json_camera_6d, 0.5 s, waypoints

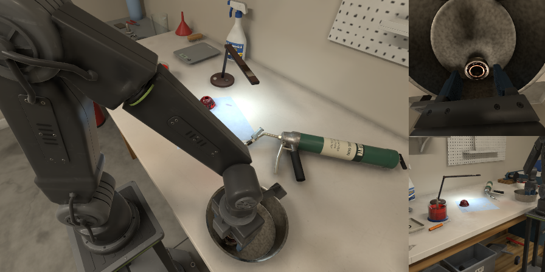R 65 211 473, 2 69 72, 59 58 -57, 62. Camera 530, -2 -69 -72
{"arm": {"position": [0.065, 0.211, 0.473], "rotation": [0.809, -0.436, 0.394, 0.587, 0.577, -0.567], "gripper": 0.062}}

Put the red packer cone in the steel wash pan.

{"arm": {"position": [0.057, 0.118, 0.458], "rotation": [0.810, -0.432, 0.397, 0.587, 0.578, -0.568], "gripper": 0.082}}
